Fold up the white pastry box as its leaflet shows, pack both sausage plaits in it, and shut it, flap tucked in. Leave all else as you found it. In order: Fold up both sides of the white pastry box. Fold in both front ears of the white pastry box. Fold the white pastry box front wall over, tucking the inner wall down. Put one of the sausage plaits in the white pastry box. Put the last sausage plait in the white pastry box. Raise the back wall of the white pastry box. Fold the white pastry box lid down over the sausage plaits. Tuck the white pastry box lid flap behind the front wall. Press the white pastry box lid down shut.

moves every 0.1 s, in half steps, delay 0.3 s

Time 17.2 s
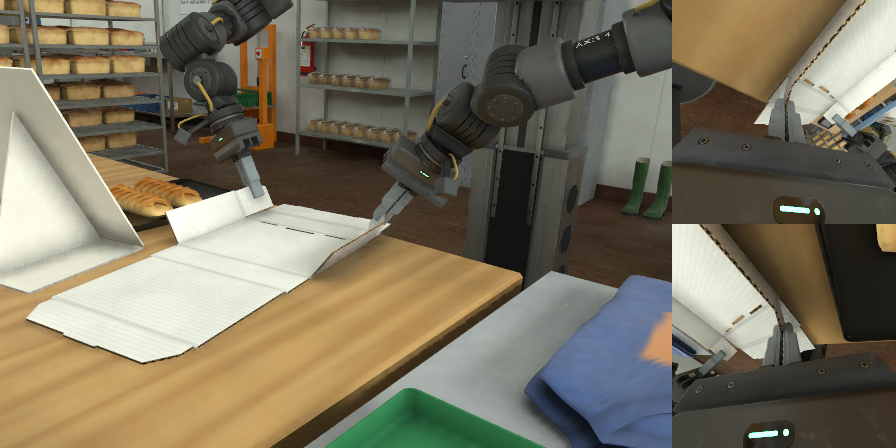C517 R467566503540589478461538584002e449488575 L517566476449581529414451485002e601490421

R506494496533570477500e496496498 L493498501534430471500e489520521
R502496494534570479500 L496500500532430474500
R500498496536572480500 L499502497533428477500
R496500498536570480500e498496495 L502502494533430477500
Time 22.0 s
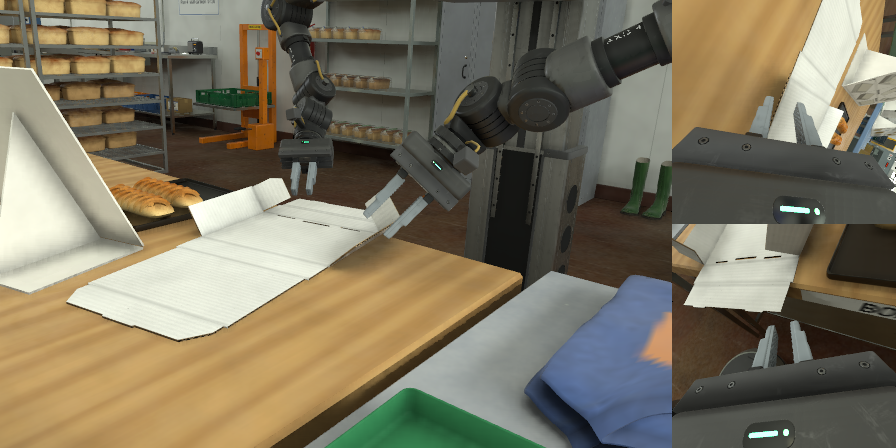C517 R484574540495558419401506510020e468483630 L514561447432572490428435525030e609485414

R500504500499500502500 L496500498497502501500
R500502500
hold
hold
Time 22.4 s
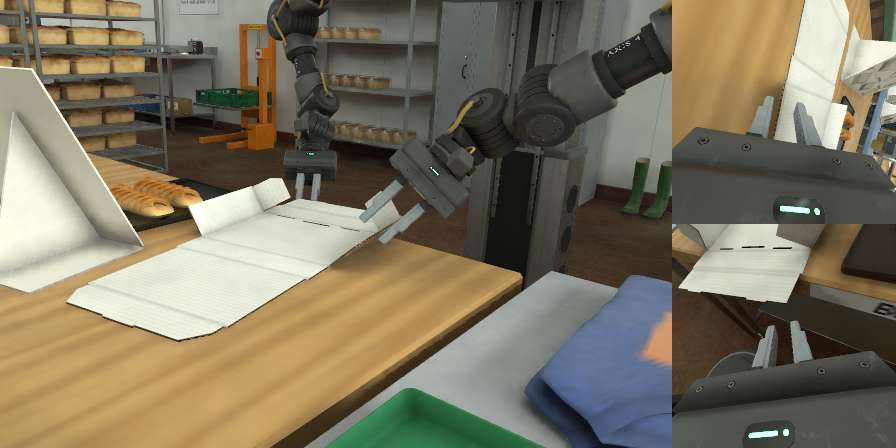C517 R486578539496555416400500505020e472488628 L513562446428568488433436537030e608485415

hold
L484514502
L468528504
L460536503
L462536498500498500470
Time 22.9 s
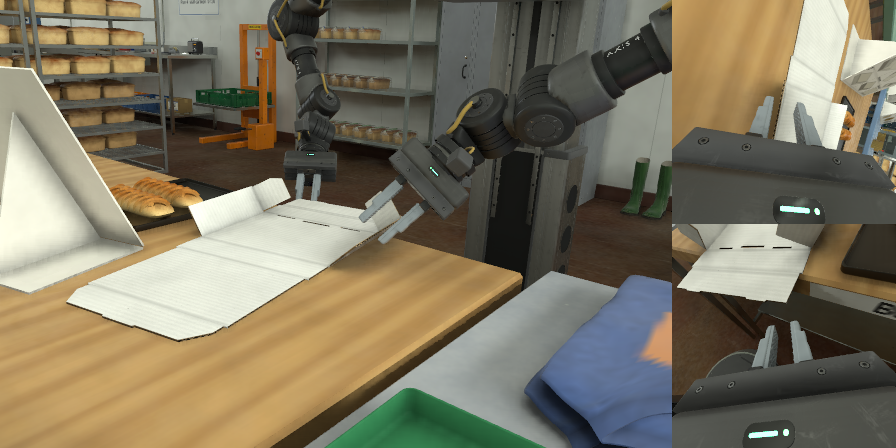C517 R486579539495555416400500505020e472489628 L513563445428568488433436537030e608485415

L478522495
L493506497
hold
hold
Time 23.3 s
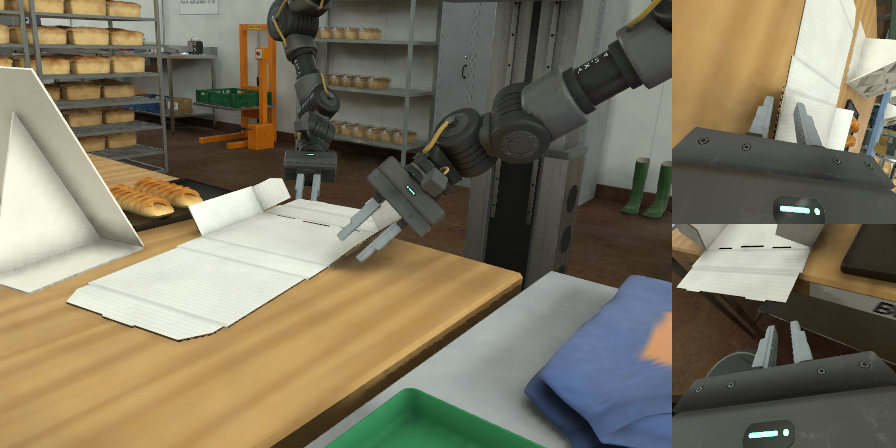C517 R486579539496555416400500505020e472489628 L505570445428568488433436537027e602489420

hold
L499500502499500497500
R496510490 L497500503491500485500
R494518478 L494496504483500472500
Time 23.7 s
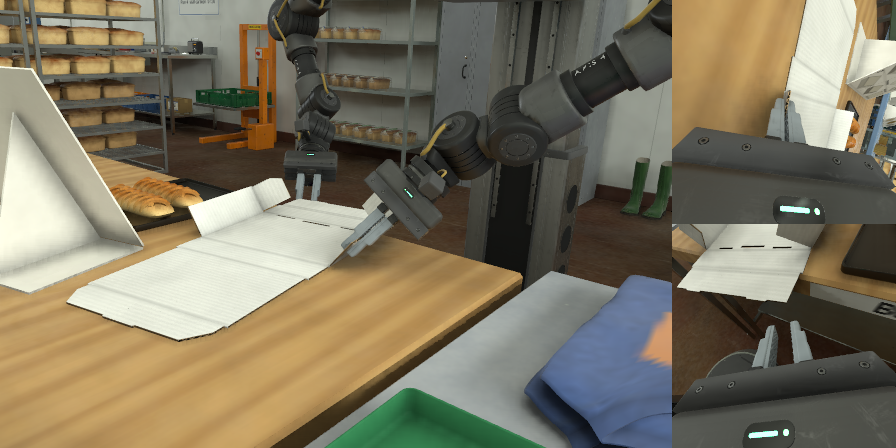C517 R486579539495555416400500505020e472489628 L505570445428568488433436537002e601490420

R492520462 L494496504477500460500e431476515
R491514453 L492496503476500458500
R493506448 L492498503476500458500
R494496452 L494498504478500463500
